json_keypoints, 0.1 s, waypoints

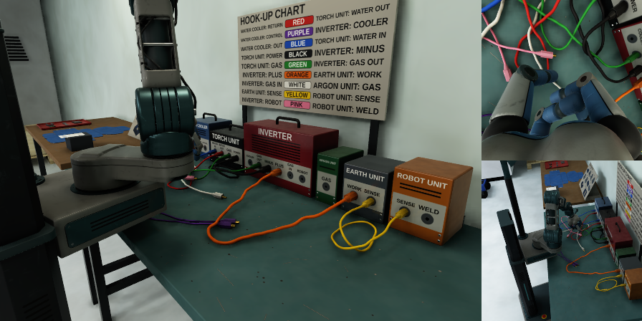R 403 69 117, 33 -3 -94, -6 -100 1, 25, tips 0 -22 157, -12 0 129, 0 22 158, 23 0 97. Base. Camera -303 -678 391, 76 58 -28, 60 -80 -2
{"arm": {"points": [363.5, 72.6, 230.2, 404.7, 91.5, 116.8, 402.1, 46.7, 117.3], "thumb": [0.0, -22.1, 157.4], "index": [-12.4, 0.0, 129.4], "middle": [0.0, 21.8, 157.5], "ring": [23.5, 0.0, 96.9]}, "base": [0.0, 0.0, 0.000]}

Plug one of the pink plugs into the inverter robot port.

{"arm": {"points": [352.8, 136.8, 216.0, 410.8, 133.4, 108.7, 392.2, 93.0, 109.1], "thumb": [0.0, -21.8, 157.4], "index": [-12.5, 0.0, 129.3], "middle": [0.0, 22.0, 157.3], "ring": [24.0, 0.0, 98.7]}, "base": [0.1, 0.0, 0.000]}
